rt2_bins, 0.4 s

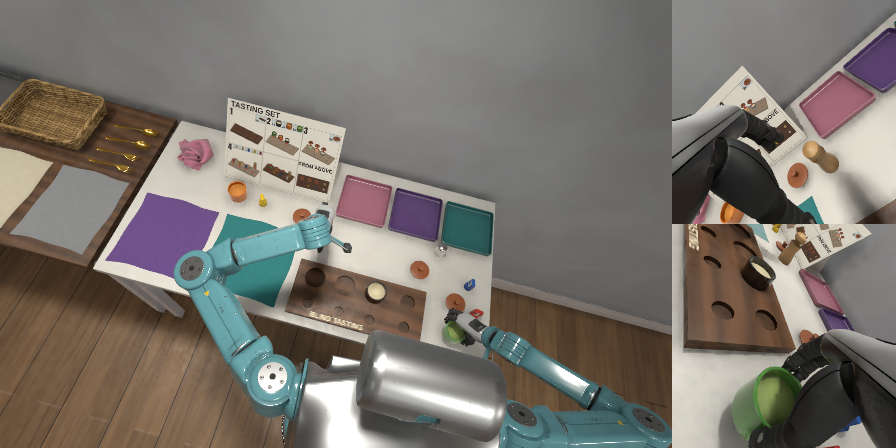R 328 -264 893, 0 0 -100, 76 65 0, 61, tips 16 9 124, 21 85 125, 3 84 125. L 491 209 1082, 0 0 -100, -100 0 0, 96, tips 15 12 123, 21 -106 124, 4 -106 125. Base. Camera 14 185 2051, 46 -1 -89, 17 -98 10

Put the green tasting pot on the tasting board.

0 153 147 165 128 128 128 132 128 128 128 128 128 128 128 128 128 128 128 128 128 128 128 0 128 128 128 128 128 128 128 128 128 128 128 128
